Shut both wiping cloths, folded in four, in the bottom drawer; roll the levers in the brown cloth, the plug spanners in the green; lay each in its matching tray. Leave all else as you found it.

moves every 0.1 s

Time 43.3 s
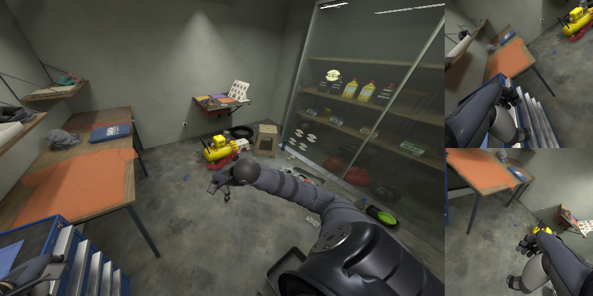C534 R493618345500600500444500583052t515513624i521580625m504581625r488581622l473583609e581600317 L394618278500600500556500417052t515487624i521420625m504419625r488419622l472417609e381607191 E466534

R499500500 L499500499 B500500477
B500500485
R498499499 L499500498 B500500492
B502500498
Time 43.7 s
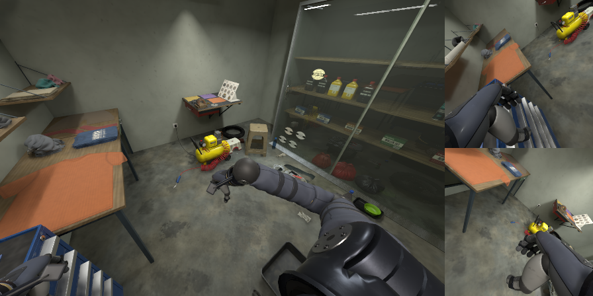C534 R492618345500600500444500583052t515513624i521580625m504581625r488581622l473583609e581600317 L393618278500600500556500417052t515487624i521420625m504419625r488419622l472417609e381607190 E466534

B509500500
L500500501 B518500501
R499502503 B527500501
B535500501
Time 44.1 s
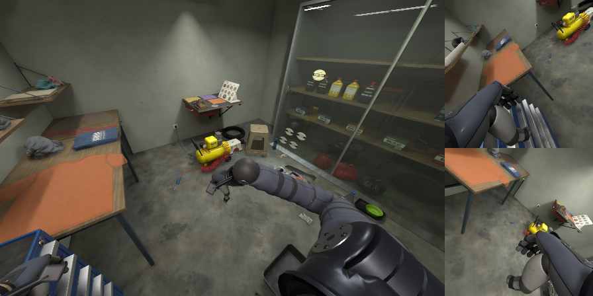C534 R492617345500600500444500583052t515513624i521580625m504581625r488581622l473583609e580601318 L393618278500600500556500417052t515487624i521420625m504419625r488419622l472417609e380607191 E466534

B543500501
B549500501
B555500500
B561500500
